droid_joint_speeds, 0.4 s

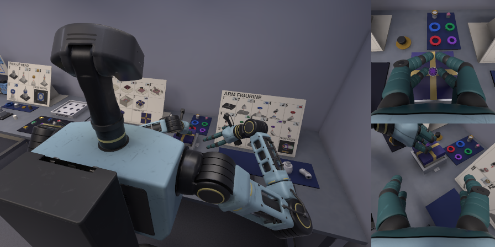R joints 7 52 -2 119 83 -70 59, 480 -208 154, 41 64 -65, 84 -54 0, 112, tips 19 -66 131, 19 66 131, -19 66 131, -19 -66 131. L joints 48 9 -66 92 3 -81 154, 583 -25 95, 76 -3 -65, -4 -100 0, 2, tips 19 11 129, 19 -7 127, -19 -16 130, -19 15 130. Torso joints 652. Base. Camera -228 -252 720, 79 22 -57, 27 -96 0

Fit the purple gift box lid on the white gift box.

[0.00, 0.00, 0.00, 0.00, 0.00, 0.00, 0.00, 0.00, 0.000, 0.000, 0.000, 0.000, 0.000, 0.000, 0.000, 0.000, 0.000, 0.000, 0.000, 0.000, -0.05, -0.01, -0.01, -0.05, -0.05, 0.07, 0.01, 0.98, 0.000, 0.000, 0.000, 0.000, 0.000, 0.000, 0.000, 0.000, 0.000, 0.000, 0.000, 0.000, 0.000, 0.000, 0.000, 0.000]
